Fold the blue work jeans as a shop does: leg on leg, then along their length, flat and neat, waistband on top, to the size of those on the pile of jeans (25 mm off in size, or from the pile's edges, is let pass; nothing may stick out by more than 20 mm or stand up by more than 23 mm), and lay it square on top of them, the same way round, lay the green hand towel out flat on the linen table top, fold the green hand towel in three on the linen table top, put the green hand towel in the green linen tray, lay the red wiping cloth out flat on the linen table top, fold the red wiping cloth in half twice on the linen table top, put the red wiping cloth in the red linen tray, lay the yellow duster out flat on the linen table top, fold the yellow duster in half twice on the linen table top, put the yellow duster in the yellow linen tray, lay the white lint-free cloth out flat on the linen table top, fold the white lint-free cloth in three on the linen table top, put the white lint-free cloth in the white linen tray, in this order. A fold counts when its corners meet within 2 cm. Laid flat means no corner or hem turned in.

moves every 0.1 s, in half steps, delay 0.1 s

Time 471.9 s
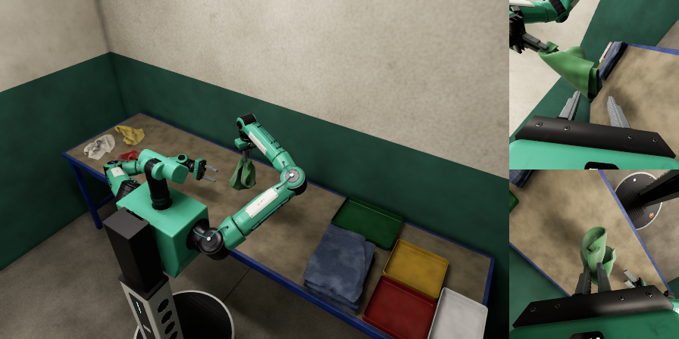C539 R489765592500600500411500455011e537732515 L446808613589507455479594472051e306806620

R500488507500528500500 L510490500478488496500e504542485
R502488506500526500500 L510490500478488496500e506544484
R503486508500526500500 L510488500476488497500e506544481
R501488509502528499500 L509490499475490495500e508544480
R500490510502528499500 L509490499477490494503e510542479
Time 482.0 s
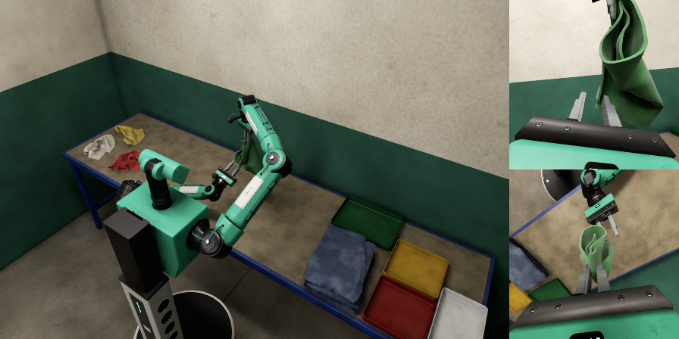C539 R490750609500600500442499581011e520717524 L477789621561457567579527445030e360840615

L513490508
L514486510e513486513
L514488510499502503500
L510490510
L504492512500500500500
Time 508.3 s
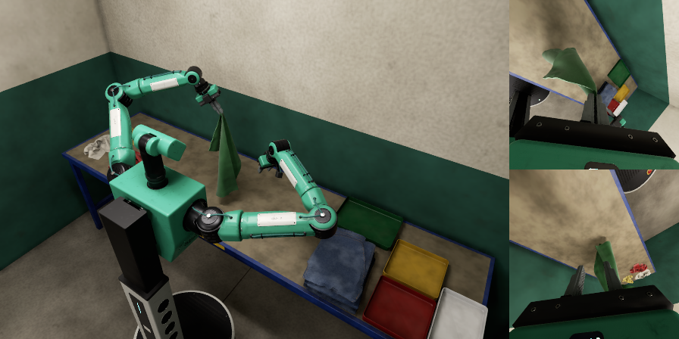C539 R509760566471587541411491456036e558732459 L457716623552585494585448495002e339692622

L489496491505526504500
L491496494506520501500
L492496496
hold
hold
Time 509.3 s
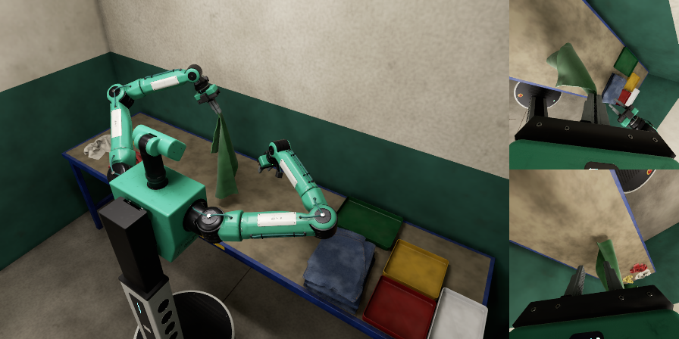C539 R509760566471587541411491456036e558732459 L456715621549586488584450478002e339694623

hold
hold
hold
hold
hold
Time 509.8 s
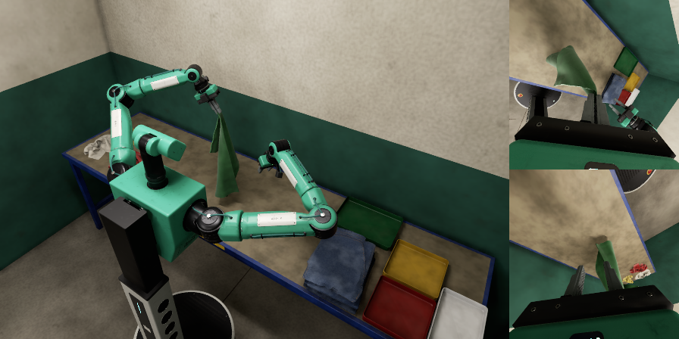C539 R509760566471587541411491456036e558732459 L456715621549586488584450478002e339694623

hold
hold
hold
hold
hold
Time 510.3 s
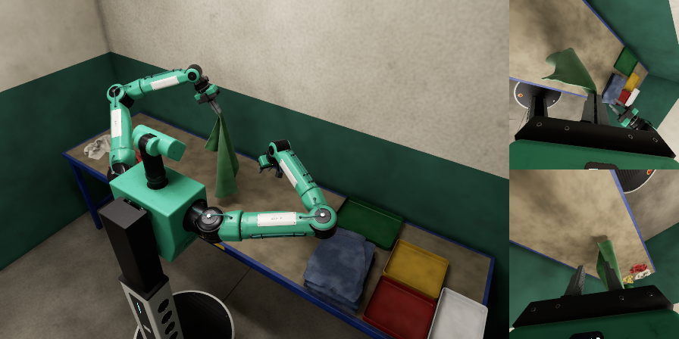C539 R509760566471587541411491456036e558732459 L456715621549586488584450478002e339694623

hold
hold
hold
hold
hold
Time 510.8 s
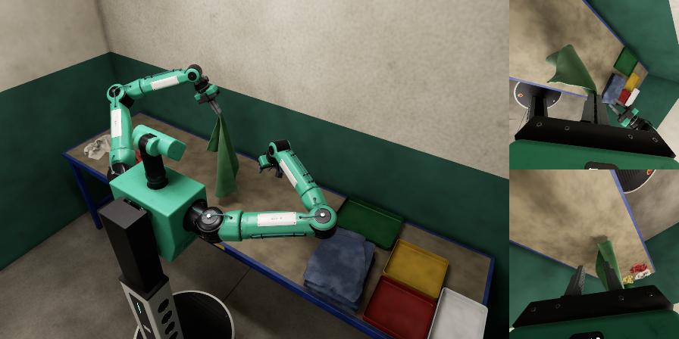C539 R509760566471587541411491456036e558732459 L456715621549586488584450478002e339694623

hold
hold
hold
hold
hold
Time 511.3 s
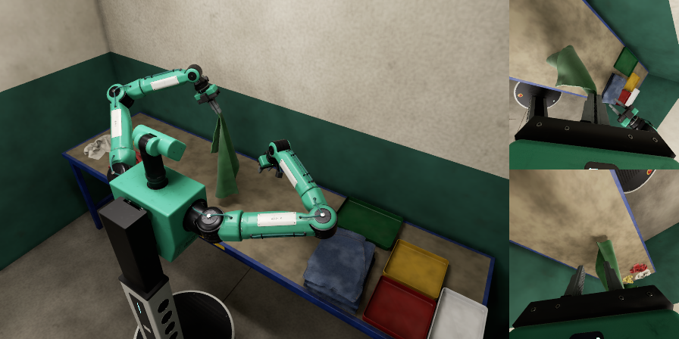C539 R509760566471587541411491456036e558732459 L456715621549586488584450478002e339694623

hold
hold
hold
hold
hold
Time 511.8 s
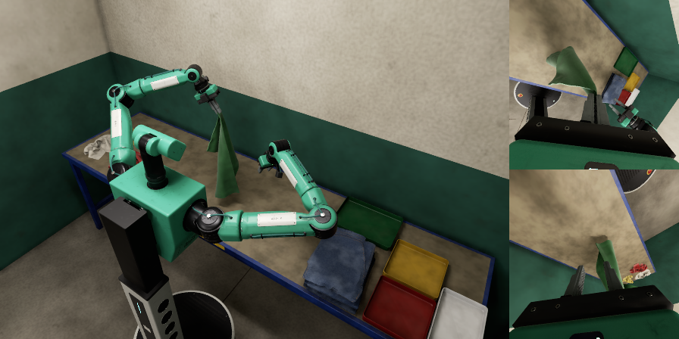C539 R509760566471587541411491456036e558732459 L456715621549586488584450478002e339694623

hold
hold
hold
hold
hold
hold
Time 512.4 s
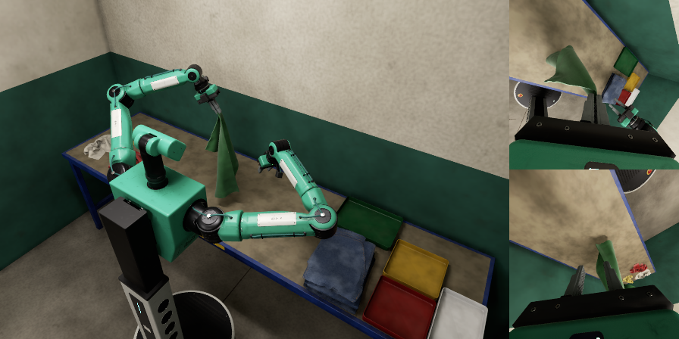C539 R509760566471587541411491456036e558732459 L456715621549586488584450478002e339694623

hold
hold
hold
hold
hold
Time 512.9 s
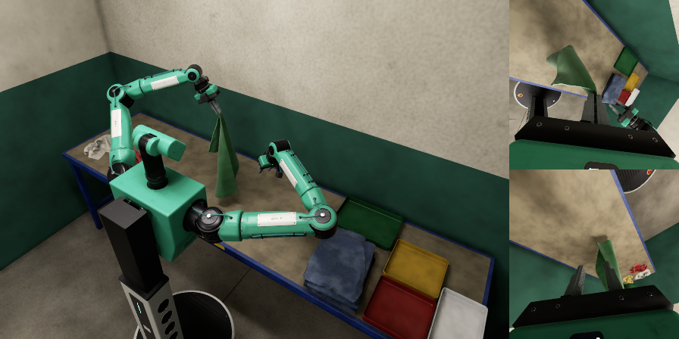C539 R509760566471587541411491456036e558732459 L456715621549586488584450478002e339694623

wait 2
R494516509504494502500
R488536521507488507504
R484556533512484511500 L499500498
R481566540515482511500
R480572541515480511500e504538527
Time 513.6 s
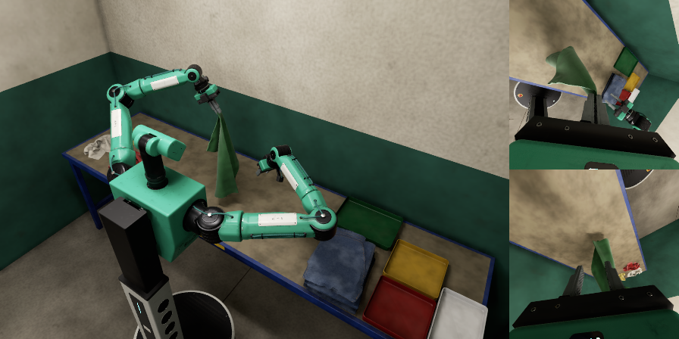C539 R506769572462582543416490447040e558736461 L456715621549586488584450479002e339694623

R480570541516478513500e503538529 L496498498500502500500
R480568541516480513500 L496496498
R478568539516480513500
R480570538515480511500
R483568539517480510500
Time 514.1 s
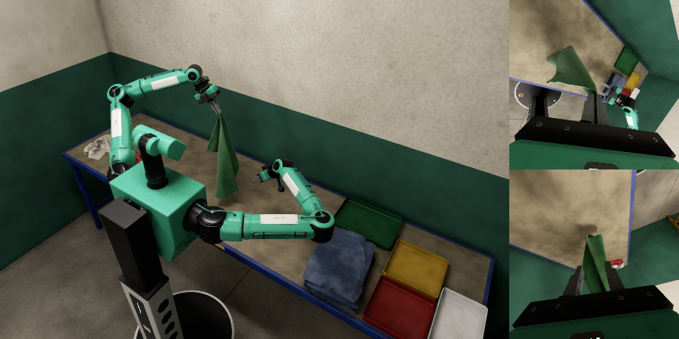C539 R501789583444570545430489430040e559748469 L456715621549586487584450478002e340694623

R481570540516480513500
R481570540516480513505e490564546
R480570538516480513500e484566547
R481568540515480511500e480570548
R480570538515480511500e475574551
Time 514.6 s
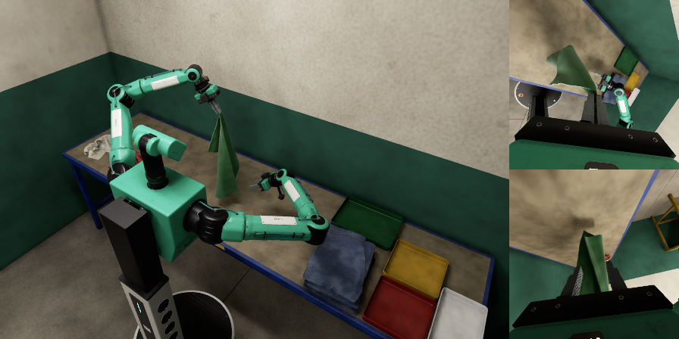C539 R496808594428556542446493416045e557765480 L456715622549586487584450478002e340694623

R477572537516480513500e469576553
R473566538516482513500
R466562538514484510503
R451554534508490504500
R439542532503498501495e472532548
